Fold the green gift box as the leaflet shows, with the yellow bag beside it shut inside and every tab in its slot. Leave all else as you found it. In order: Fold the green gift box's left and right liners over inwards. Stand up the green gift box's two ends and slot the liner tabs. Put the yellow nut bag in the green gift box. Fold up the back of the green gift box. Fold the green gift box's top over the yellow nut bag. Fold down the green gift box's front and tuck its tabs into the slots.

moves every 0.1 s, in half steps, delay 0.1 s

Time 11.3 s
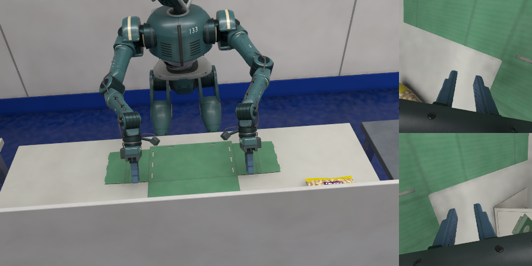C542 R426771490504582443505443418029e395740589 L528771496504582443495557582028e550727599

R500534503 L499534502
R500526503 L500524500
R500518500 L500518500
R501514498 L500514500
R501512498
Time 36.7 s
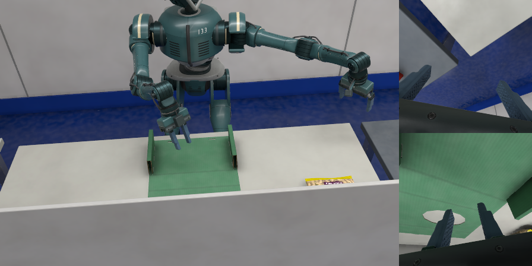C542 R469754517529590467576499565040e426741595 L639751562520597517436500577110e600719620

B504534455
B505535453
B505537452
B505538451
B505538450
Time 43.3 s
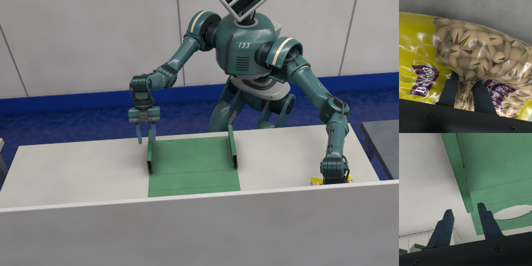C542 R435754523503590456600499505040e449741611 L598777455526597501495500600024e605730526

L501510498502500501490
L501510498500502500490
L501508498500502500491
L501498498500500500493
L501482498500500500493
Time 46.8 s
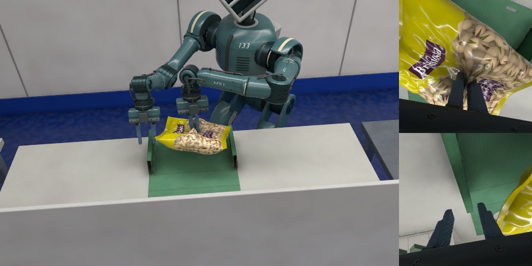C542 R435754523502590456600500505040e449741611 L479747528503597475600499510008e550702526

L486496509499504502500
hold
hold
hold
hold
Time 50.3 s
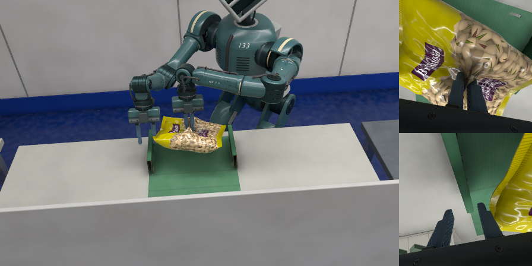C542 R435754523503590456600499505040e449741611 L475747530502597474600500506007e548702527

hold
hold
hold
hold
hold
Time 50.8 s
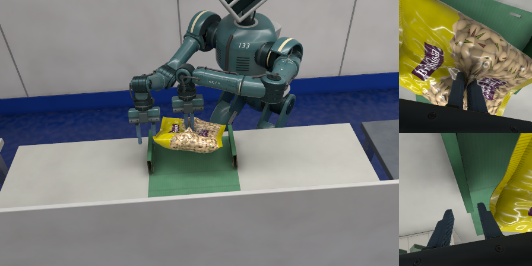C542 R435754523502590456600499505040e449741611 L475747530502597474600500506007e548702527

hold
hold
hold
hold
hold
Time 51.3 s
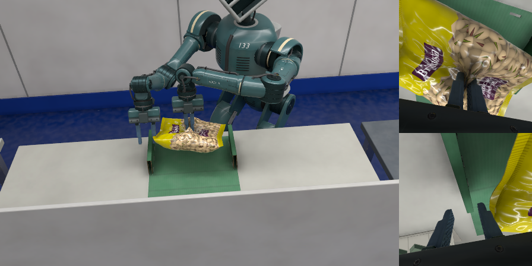C542 R435754523502590456600499505040e449741611 L475747530502597474600500506007e548702527

hold
hold
hold
hold
hold
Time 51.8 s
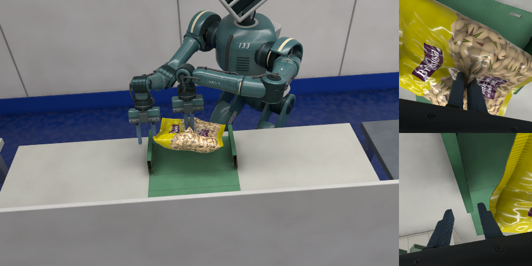C542 R435754523502590456600499505040e449741611 L475747530502597474600500506007e548702527

hold
hold
hold
hold
hold
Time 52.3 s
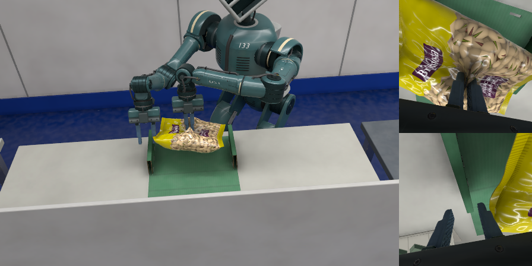C542 R435754523502590456600499505040e449741611 L475747530502597474600500506007e548702527

hold
hold
hold
hold
hold
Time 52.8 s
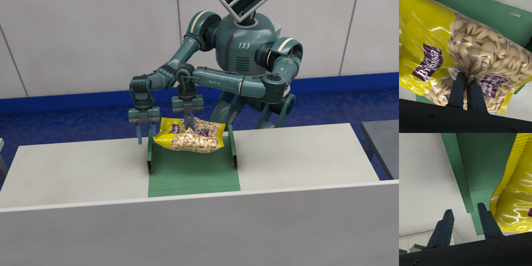C542 R435754523502590456600499505040e449741611 L475747530502597474600500506007e548702527

hold
hold
hold
hold
hold
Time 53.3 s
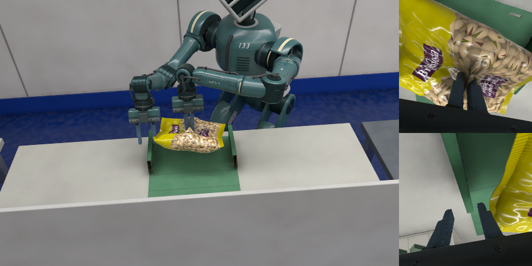C542 R435754523502590456600499505040e449741611 L475747530502597474600500506007e548702527

hold
hold
hold
hold
hold
hold
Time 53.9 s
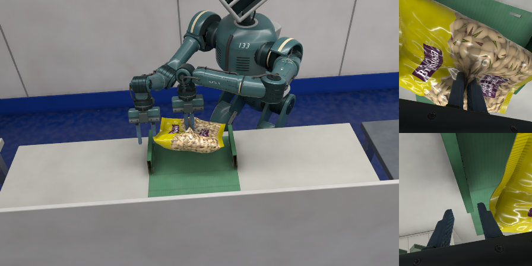C542 R435754523502590456600499505040e449741611 L475747530502597474600500506007e548702527

hold
hold
hold
hold
hold
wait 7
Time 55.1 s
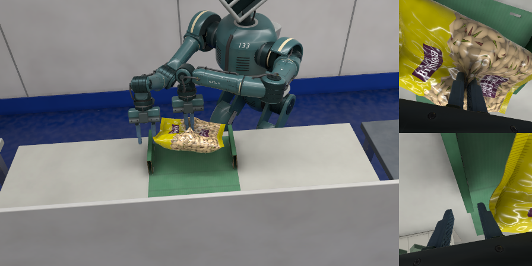C542 R435754523502590456600499505040e449741611 L475747530502597474600500506007e548702527

hold
hold
hold
hold
hold
hold
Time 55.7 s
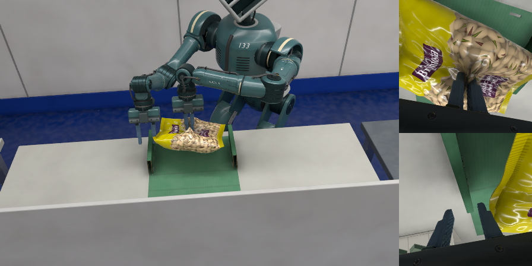C542 R435754523502590456600499505040e449741611 L475747530502597474600500506007e548702527

hold
hold
hold
hold
hold
hold
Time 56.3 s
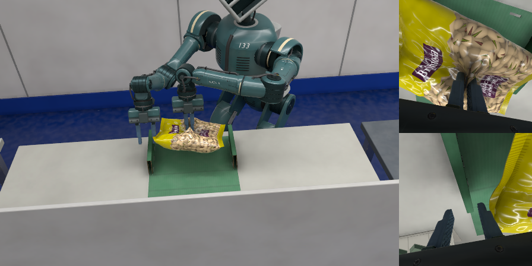C542 R435754523502590456600499505040e449741611 L475747530502597474600500506007e548702527

hold
hold
hold
hold
hold
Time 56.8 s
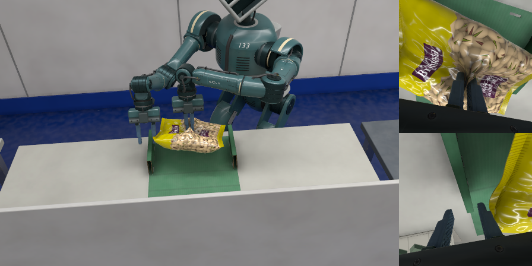C542 R435754523502590456600499505040e449741611 L475747530502597474600500506007e548702527

hold
hold
hold
hold
hold
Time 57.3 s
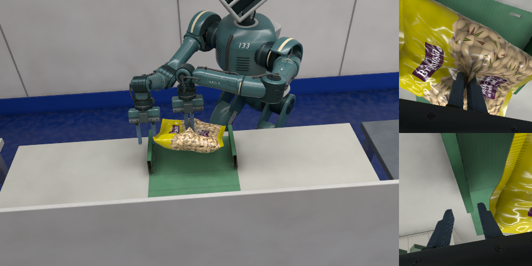C542 R435754523502590456600499505040e449741611 L475747530502597474600500506007e548702527

hold
hold
hold
hold
hold
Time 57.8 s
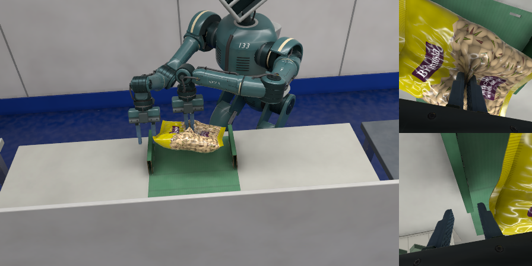C542 R435754523502590456600499505040e449741611 L475747530502597474600500506007e548702527

hold
hold
hold
hold
hold
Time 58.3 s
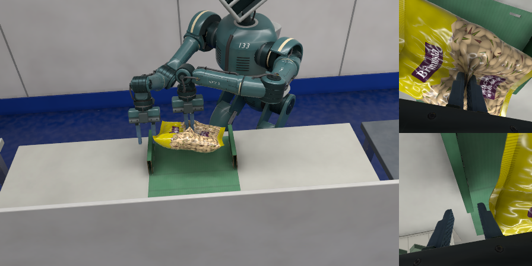C542 R435754523502590456600499505040e449741611 L475747531502597475600500506007e548702527

hold
R502510494500498500500 L500506503499494502500
R506522487 L503520503499488502500
R507536482 L503538503498486499500
R503546481 L502552501498484499500e493518499
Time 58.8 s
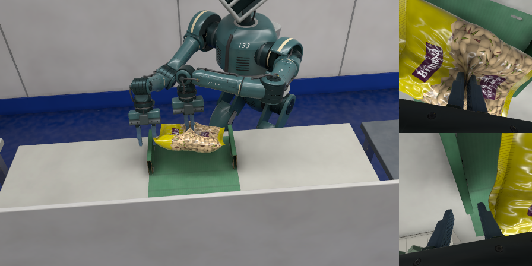C542 R435756521503590456600499505040e450741611 L475750531502597474600500510007e547703527

R501554480 L499562502499486502500e494524498
R501556480499500502500 L500564500499490502500e498530496
R502550483 L503560500e497526497
R501542487 L502550501
R501528493 L500538503
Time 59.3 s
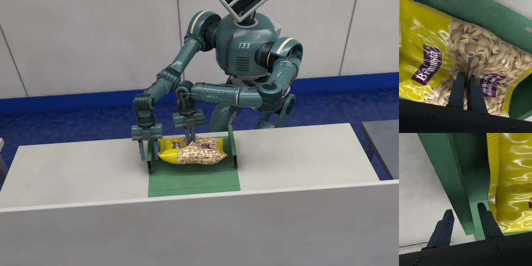C542 R436770516503590456600500505040e453743609 L476767531505597475598500520007e546710526

R501520496 L500528503
L500516503
hold
L502506504
hold
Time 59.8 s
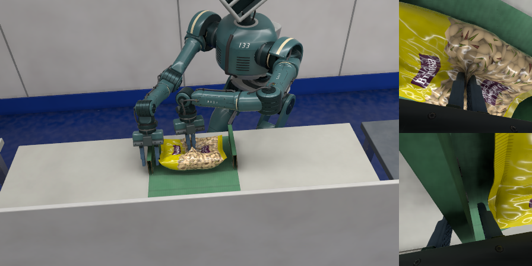C542 R436775515502590456600500505040e454744609 L476773531505596474598501520007e546713526

hold
hold
hold
hold
hold
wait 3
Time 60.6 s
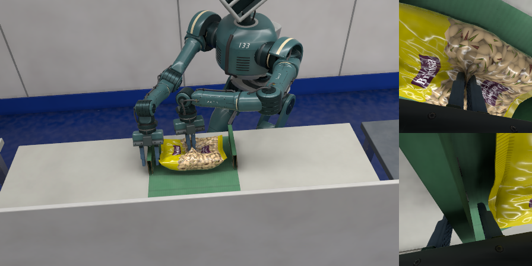C542 R436775515502590456600500505040e454744609 L476773530505596474598501520006e546713526

hold
hold
hold
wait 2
R500500500500498500460 L500486503
L500470503
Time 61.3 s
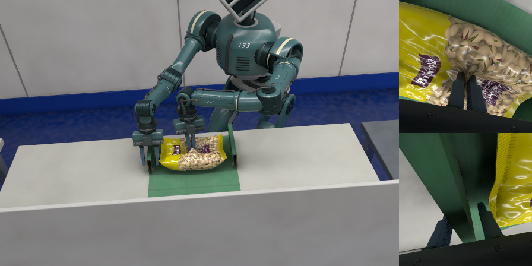C542 R436775515502590456600500505040e454744609 L476773531505596474598501520006e546713526

R500500500500500500500 L499462507
L498462511500498500500
R500500500 L497470513
L498482511
L499496507
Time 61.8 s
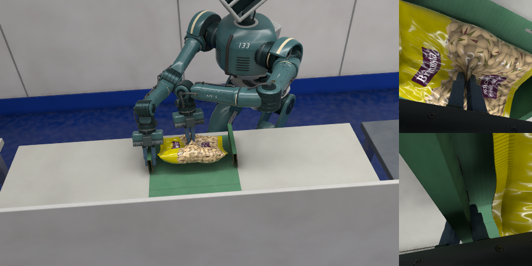C542 R436775515502590456600500506016e454744609 L475765533505597475598500521006e545710527

L499506504
L499518502
L500528500
L500532500
L502528501e497508500
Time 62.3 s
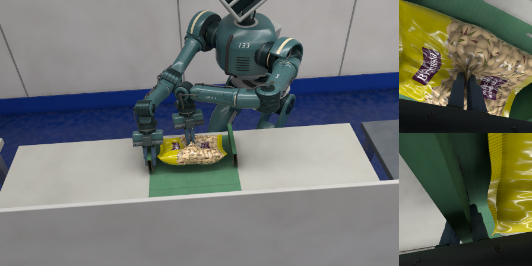C542 R436775515502590456600500506016e454744609 L475769534505597475598500521006e545712527

L502518501e500502500
hold
hold
hold
hold
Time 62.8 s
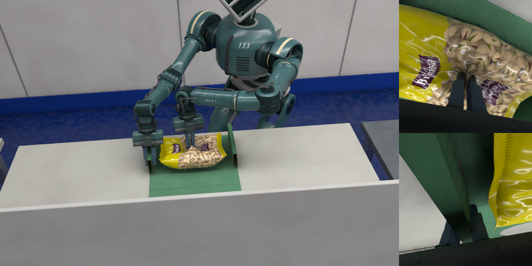C542 R436775515503590456600500506016e454744609 L475772533505597474598500521006e545713527

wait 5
L502502504
L502486504
L499470504
L500466506
L500468506
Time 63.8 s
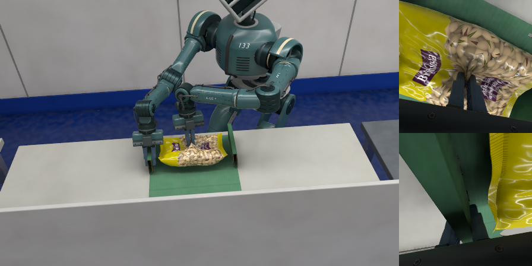C542 R436775515502590456600500506016e454744609 L475769534505597475598500521006e545712527

L500478506
L498490506
L499510504
L502526501
L500532500
